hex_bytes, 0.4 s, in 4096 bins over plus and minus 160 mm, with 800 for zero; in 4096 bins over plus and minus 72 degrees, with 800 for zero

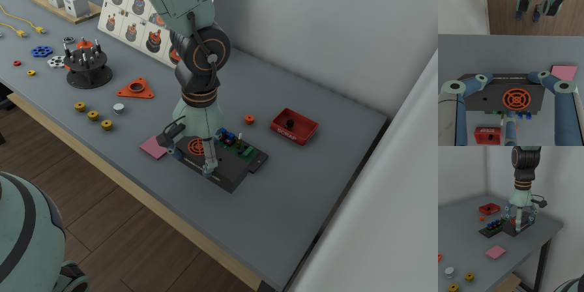R -9 489 434, 1 100 0, -40 0 92, 74, tips 0 -44 147, 38 20 146, -41 23 146. Base. Camera 565, 5 73 69, 100 -7 0

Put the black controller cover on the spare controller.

6059AF6057FD80D80D969800800800800800800800800800800800800
